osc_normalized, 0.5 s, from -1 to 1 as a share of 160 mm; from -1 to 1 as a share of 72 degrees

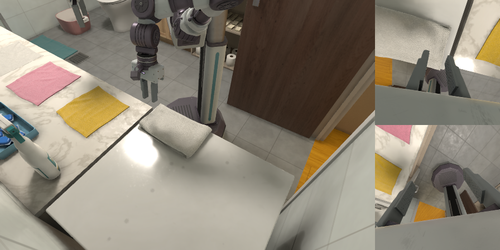R 518 48 1077, 0 0 -100, 0 -100 0, 104. L 269 514 973, 7 22 -97, 70 -70 -10, 34. Camera 245 1117 1540, -12 -62 -77, -98 18 0

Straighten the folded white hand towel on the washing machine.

[-0.004, -0.003, 0.002, 0.000, 0.000, 0.000, -1.00, 0.176, 0.004, 0.431, 0.006, -0.033, -0.001, -0.55]
